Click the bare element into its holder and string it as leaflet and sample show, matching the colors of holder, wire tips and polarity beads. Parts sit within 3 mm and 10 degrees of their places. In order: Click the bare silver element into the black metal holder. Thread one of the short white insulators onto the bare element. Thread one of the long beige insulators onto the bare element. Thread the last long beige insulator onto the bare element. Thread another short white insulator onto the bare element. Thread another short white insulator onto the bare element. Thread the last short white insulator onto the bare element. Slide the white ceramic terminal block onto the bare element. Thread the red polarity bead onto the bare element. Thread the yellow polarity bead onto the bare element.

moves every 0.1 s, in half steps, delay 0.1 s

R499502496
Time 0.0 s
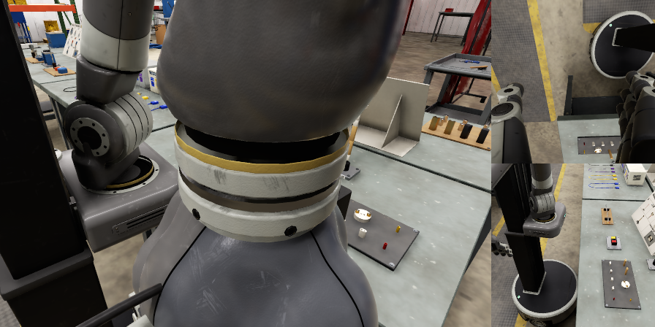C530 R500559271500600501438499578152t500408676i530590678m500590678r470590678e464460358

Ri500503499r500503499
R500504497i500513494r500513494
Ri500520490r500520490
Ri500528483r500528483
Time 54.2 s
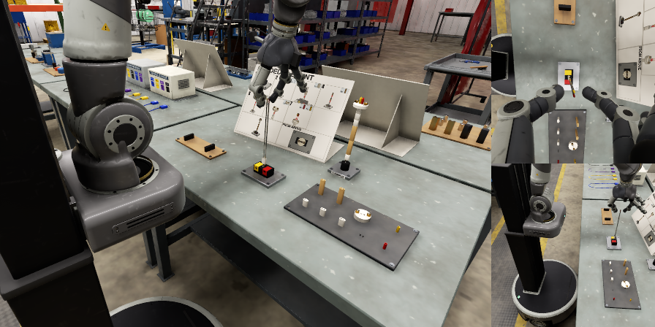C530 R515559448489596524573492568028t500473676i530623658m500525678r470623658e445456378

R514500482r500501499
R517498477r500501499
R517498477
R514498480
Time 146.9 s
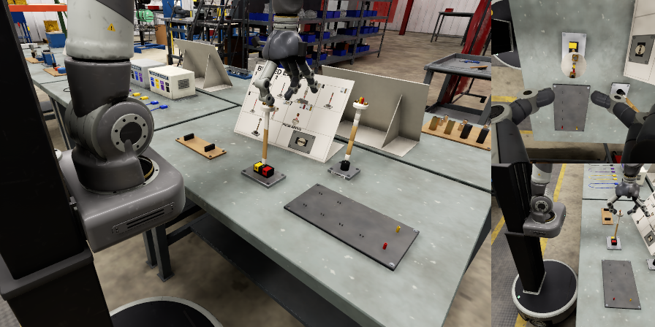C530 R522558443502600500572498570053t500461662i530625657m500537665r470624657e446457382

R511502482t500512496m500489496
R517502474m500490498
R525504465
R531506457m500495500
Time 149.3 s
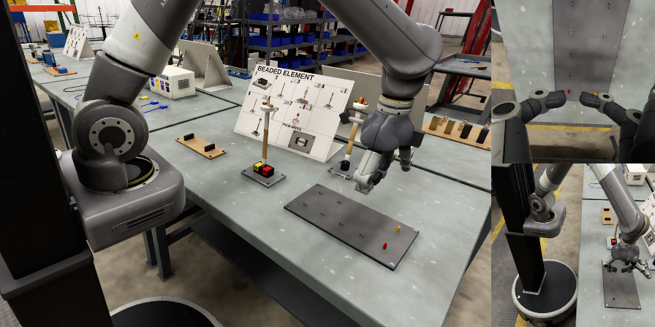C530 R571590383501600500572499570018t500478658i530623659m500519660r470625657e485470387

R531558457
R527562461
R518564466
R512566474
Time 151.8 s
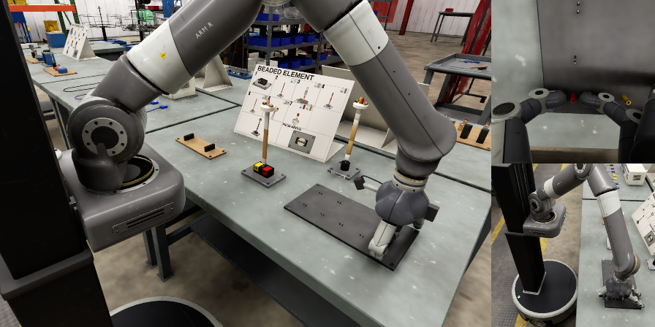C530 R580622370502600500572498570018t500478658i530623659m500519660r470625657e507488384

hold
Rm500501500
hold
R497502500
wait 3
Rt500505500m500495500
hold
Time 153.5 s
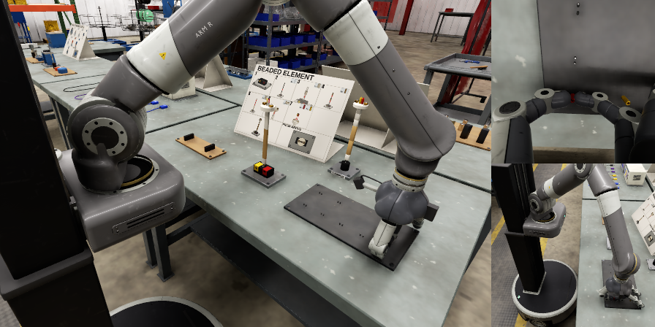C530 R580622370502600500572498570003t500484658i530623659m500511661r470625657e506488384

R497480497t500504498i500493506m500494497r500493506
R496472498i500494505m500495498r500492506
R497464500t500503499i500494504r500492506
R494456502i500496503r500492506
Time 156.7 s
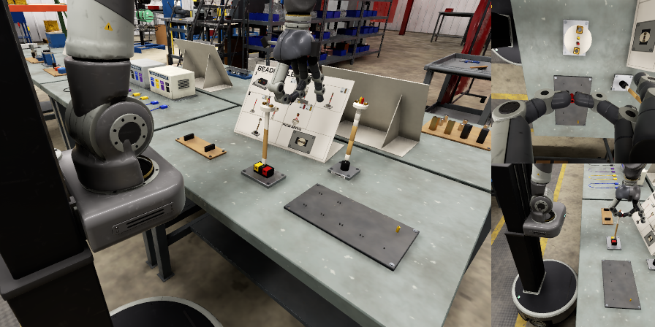C530 R527557437502600500572498570002t500485657i530600674m500510660r470600674e447456381

R464500534
R470502526
R475502520
R481502514
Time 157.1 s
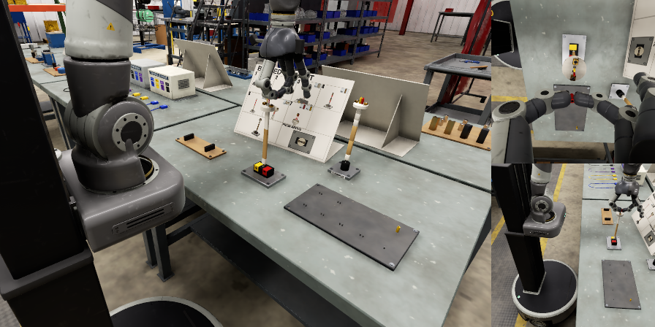C530 R520557444502600500572498570002t500485657i530600674m500510660r470600674e446456381

R488504508
R494504502
hold
hold
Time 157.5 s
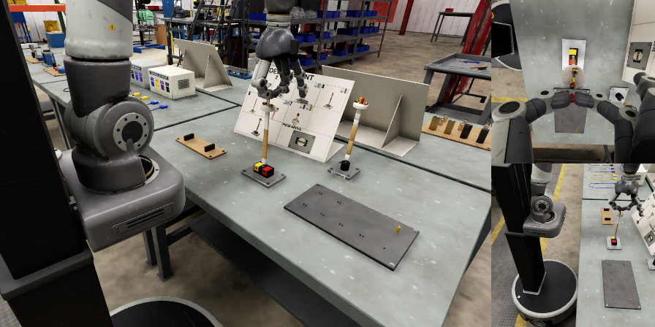C530 R518557446502600500572498570002t500485657i530600674m500510660r470600674e445456381

hold
hold
hold
R499498496
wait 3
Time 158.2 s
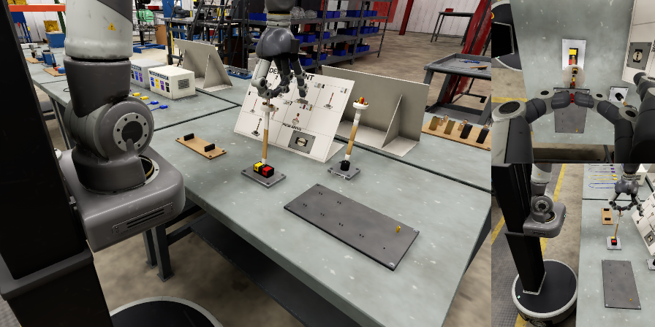C530 R518557446502600501572498570002t500485657i530600674m500510660r470600674e445456381

hold
R496502501502500499500
R494502502
R493500501503500497500
R491502502
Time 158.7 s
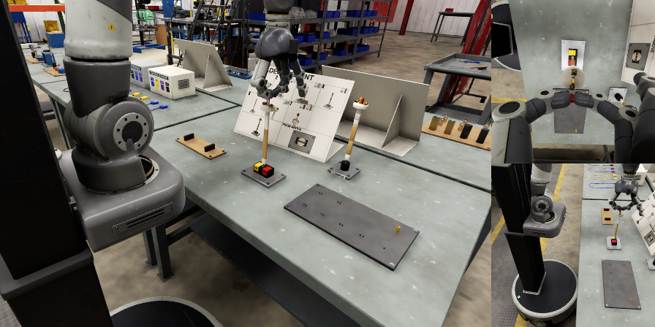C530 R517557447503600501572497570002t500485657i530600674m500510660r470600674e445456381

R491502502506500498500
R494504505
R494504502503500497500
R494504502
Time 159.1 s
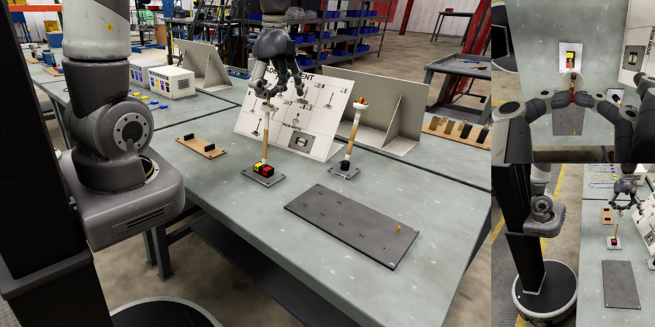C530 R516558448504600504572494570002t500485657i530600674m500510660r470600674e444456380

R493504501
R494504500
R497502500
hold
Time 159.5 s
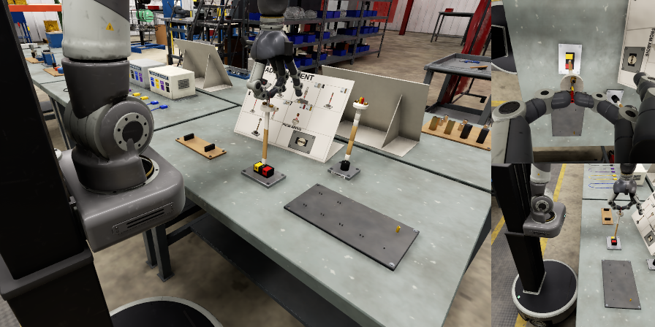C530 R515558449505600504572493570002t500485657i530600674m500510660r470600674e444456379

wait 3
R499502496
R500504497
R500504497
R499506498
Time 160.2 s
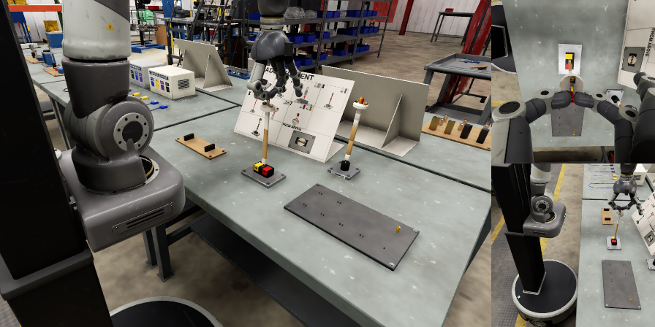C530 R516559449505600504572493570002t500485657i530600674m500510660r470600674e444456380

R497506497
R497506497
R499506496
hold
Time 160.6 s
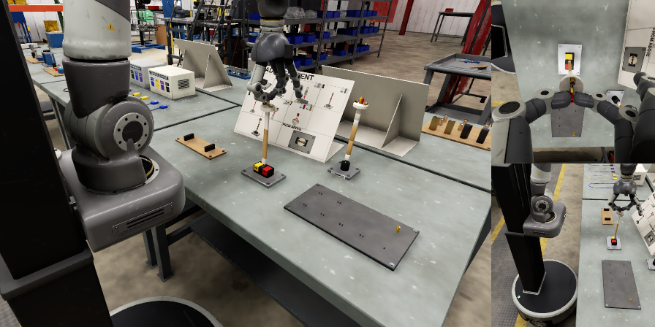C530 R516560449505600504571493570002t500485657i530600674m500510660r470600674e444456380

R497504497m500495497
hold
R499502498
hold
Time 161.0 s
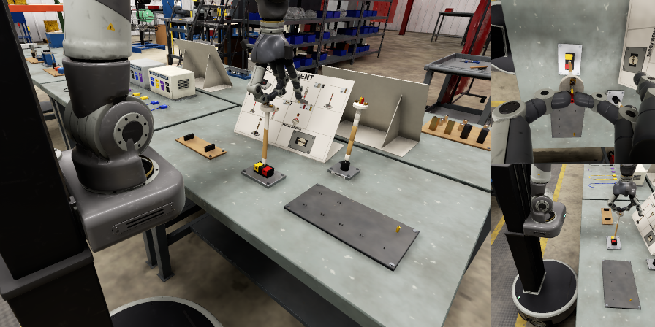C530 R516561449505600504572493570002t500485657i530600674m500510660r470600674e444456380

hold
hold
R497502497
hold
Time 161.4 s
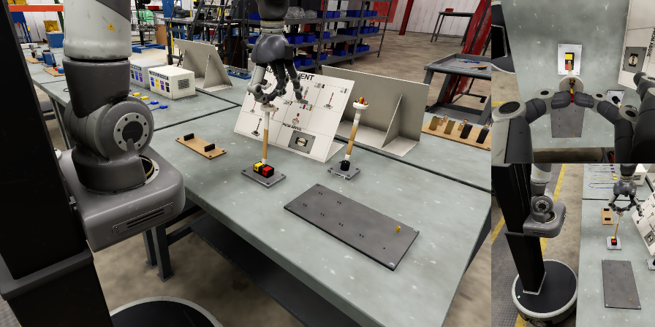C530 R516561449505600505572493570001t500485657i530600674m500510660r470600674e444456380

R499504498
hold
R500504497
R499504496
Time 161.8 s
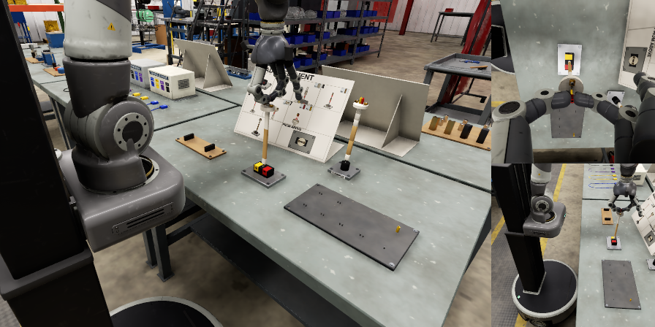C530 R516561449505600504572493570001t500485657i530600674m500510660r470600674e444456381

hold
R499502498
hold
hold
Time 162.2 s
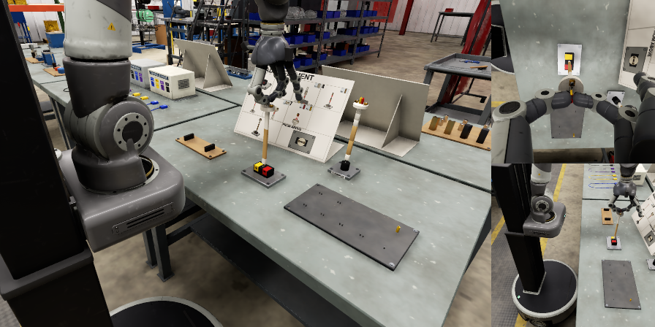C530 R516562449505600505572493570000t500485657i530600674m500509659r470600674e445456381

Rm500497499
Rt500501500m500499500
Rt500499500i500502499m500502500r500502499
Rt500497500m500504500
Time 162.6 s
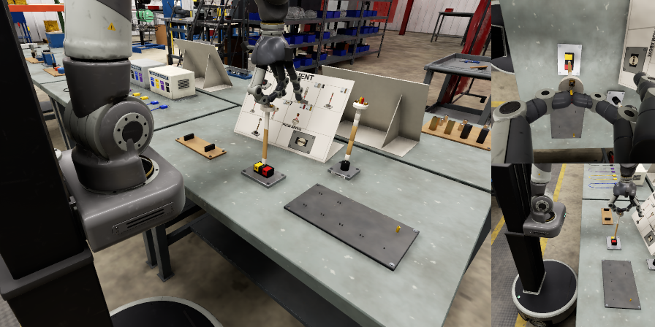C530 R516562449505600505572493570000t500486657i530600674m500508659r470600674e445456381

Rt500495500m500505500
Rt500492500i500508495m500509501r500508495
Rt500495500i500515491m500508501r500515490
Ri500517488m500506501r500516489
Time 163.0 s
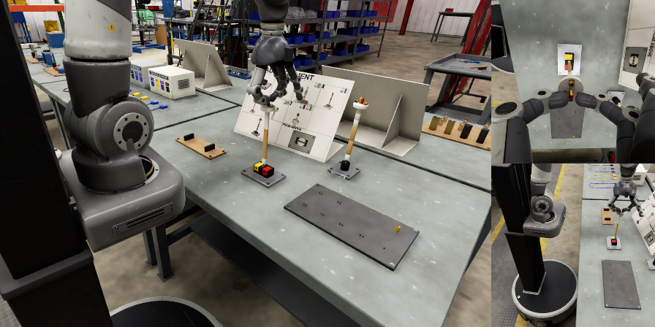C530 R516562449505600505572493570011t500480657i530605671m500515659r470605671e445456381

Ri500513490r500513491
Ri500509493r500509493
Rm500501500r500506495
Ri500503497
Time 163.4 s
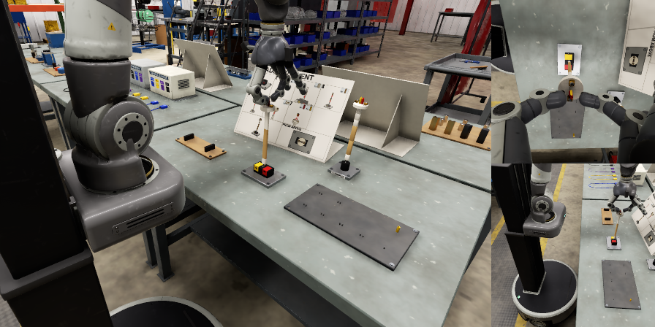C530 R516562449505600505572493570017t500479657i530623659m500519660r470622660e445456381

Ri500501499
Rr500501499
R497500497
R497496497
R499490496
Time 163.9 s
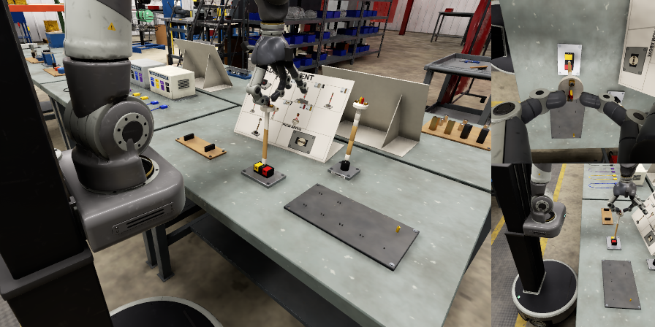C530 R516562449505600504572493570018t500478657i530624657m500520660r470624657e444456381

R500480494
R503474492498500501500
R511478485497500503500
R517486480497500503500
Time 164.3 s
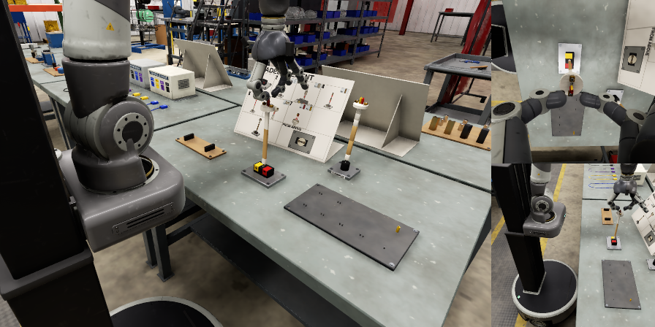C530 R516558449505600504571494570018t500478657i530624657m500520660r470624657e444456380

R520492477495502504500
R519494476
R513498481497500503500
R508500488
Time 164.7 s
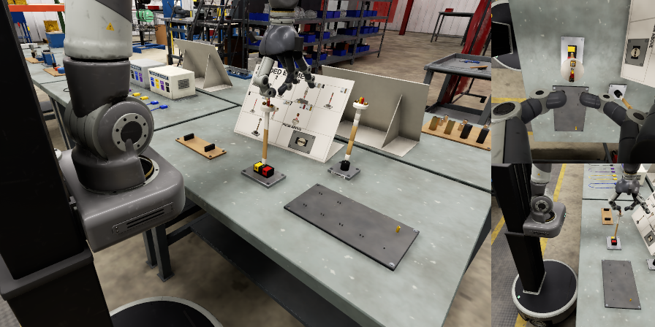C530 R520555444502600502572497569018t500478657i530624657m500520660r470624657e445456381

R505500493
hold
hold
R497502497
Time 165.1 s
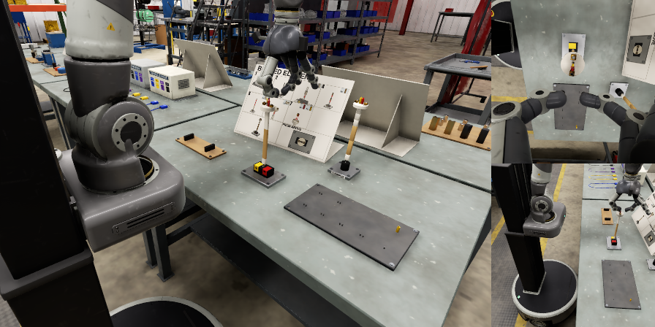C530 R522555443501600501572498570018t500478657i530624657m500520660r470624657e446456381

hold
hold
R503500495
R508502491
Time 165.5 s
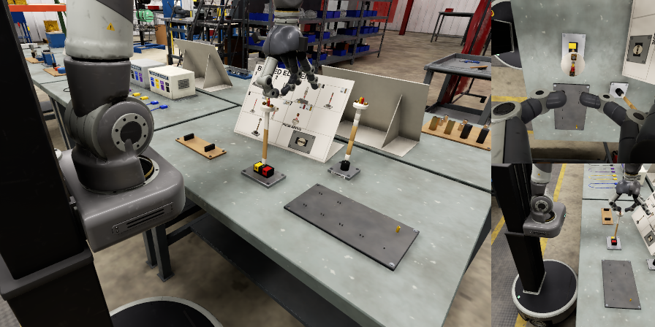C530 R522555443502600501572498570018t500478657i530624657m500520660r470624657e446456381

R517504485
R524504482
R534506475
R543508470
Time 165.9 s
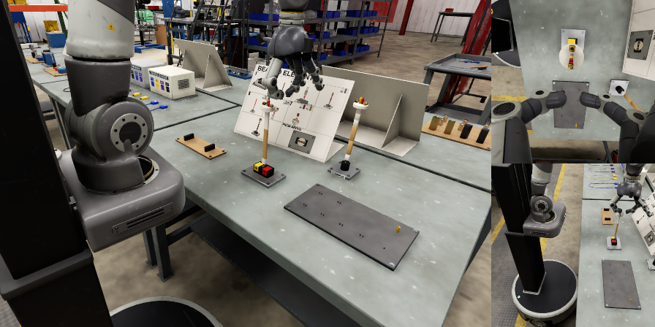C530 R527556440501600501572498570018t500478657i530624657m500520660r470624657e448457383

R552510465
R559514461
R564518457
R564520455e559524549
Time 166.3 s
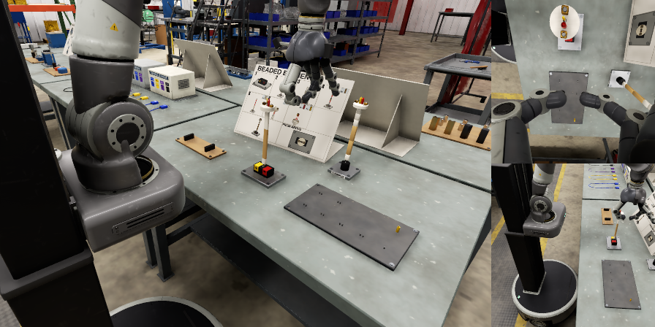C530 R539558433501600501572499570018t500478657i530624657m500520660r470624657e455458387

R562524456
R558526460
R558528457
R557528456
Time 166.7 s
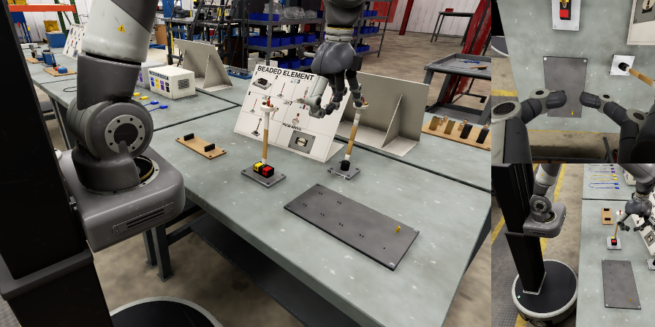C530 R551563425501600501572499570018t500478657i530624657m500520660r470624657e462461391

R554532455
R552534457
R551538458
R550540456
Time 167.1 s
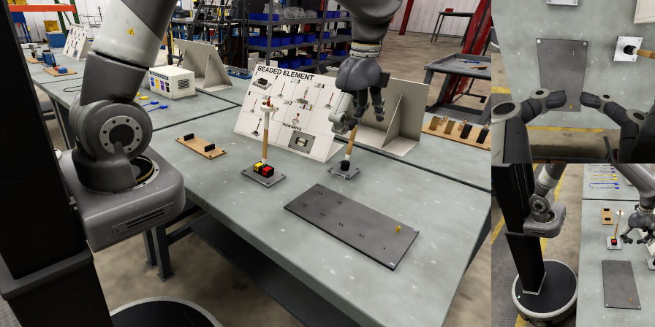C530 R564570416501600501572499570018t500478657i530624657m500520660r470624657e472465393

R548542458
R547542456
R545544455
R541548453
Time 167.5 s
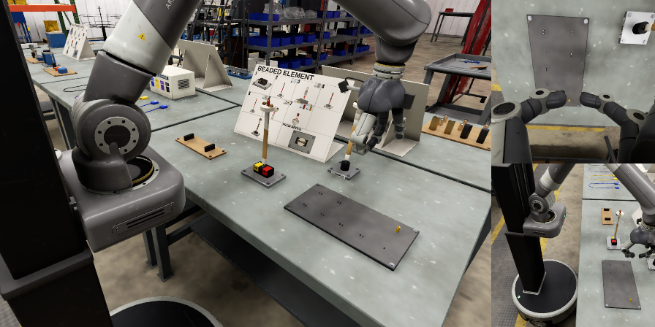C530 R575579407501600501572499570018t500478657i530624657m500520660r470624657e483471394

R537550454
R536550456
R533550455
R531552454
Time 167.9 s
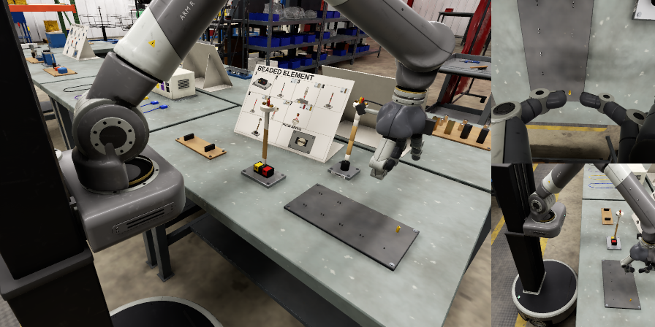C530 R584589397501600501572499570018t500478657i530624657m500520660r470624657e494478393

R531554454
R530558458
R525564465
R516568473
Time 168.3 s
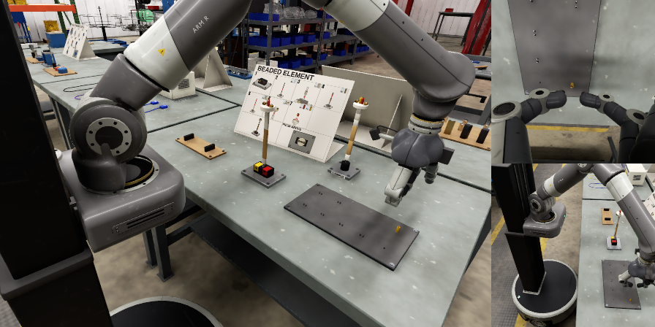C530 R592601387501600501572499570018t500478657i530624657m500520660r470624657e503486390

R507564483
R499558493
R497546497
R500536500
